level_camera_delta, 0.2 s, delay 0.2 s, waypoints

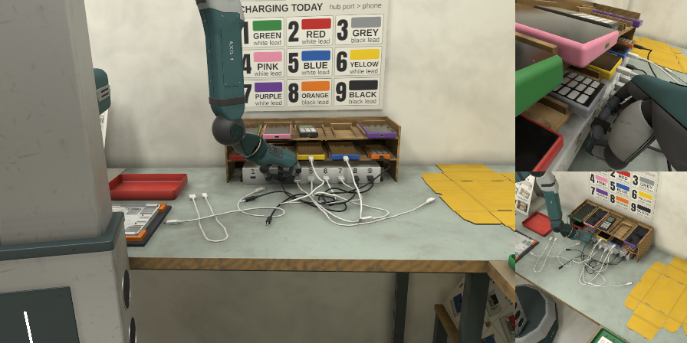R 55 344 1065, 6 86 51, 100 -6 -1, 5, tips 18 33 107, 18 59 108, 6 45 62. Base. Camera 1178, -1 29 96, 100 3 0

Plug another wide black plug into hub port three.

R500501500500500501508t499495500i500505500m500499500 B500500500
